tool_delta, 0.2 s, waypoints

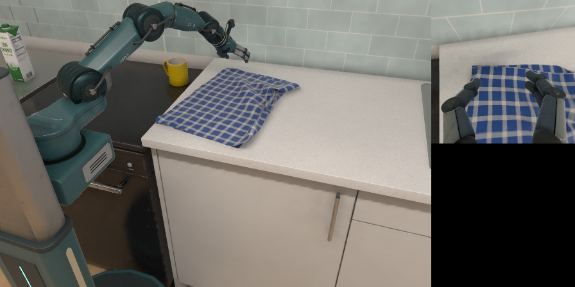R 53 555 1309, 44 72 54, 84 -11 -53, 69, tips 0 -42 122, 10 41 123, -10 41 123. Camera 699, -2 58 81, 100 4 0

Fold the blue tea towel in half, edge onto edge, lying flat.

R482629483503509515501t500500500i500501500m500501500
